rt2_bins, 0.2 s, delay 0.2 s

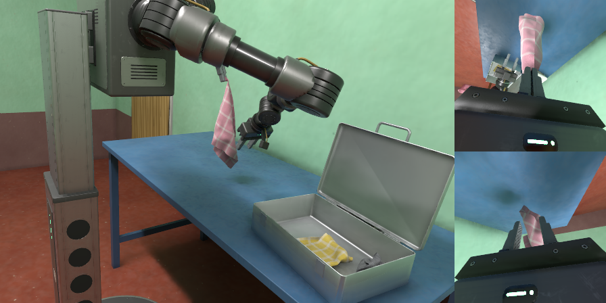R 464 -72 202, 7 65 -75, -100 8 -3, 36. L 474 118 422, 17 -36 -92, 96 27 7, 2. Base. Camera -268 -1038 541, 54 79 -29, 84 -54 8

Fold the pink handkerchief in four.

0 130 129 129 131 128 130 172 128 128 128 131 129 110 255 128 128 128
